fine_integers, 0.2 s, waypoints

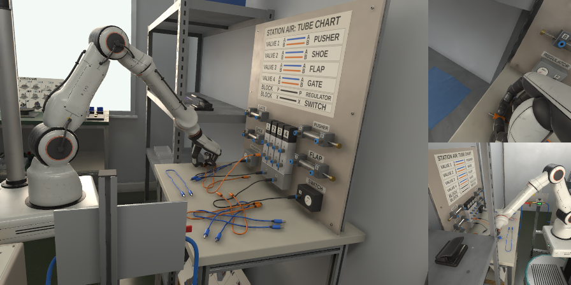R 673 197 856, 0 22 -98, 100 -4 -1, 0, tips 25 53 153, 28 78 155, 9 63 90, -14 60 80, -31 59 72. Base. Camera 74 -988 1311, 46 85 -24, 88 -46 8
67293,19741,85620,-21476,-20531,-2302,0,2458,5306,15317,2770,7779,15538,939,6343,8968,-1406,5964,8030,-3096,5919,7238,0,0,0

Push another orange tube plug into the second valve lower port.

67391,19535,86494,-21571,-20440,-2290,0,2667,6671,14701,2911,6481,14838,942,6361,8947,-1506,6164,7930,-3021,5885,7217,-8,1,-1
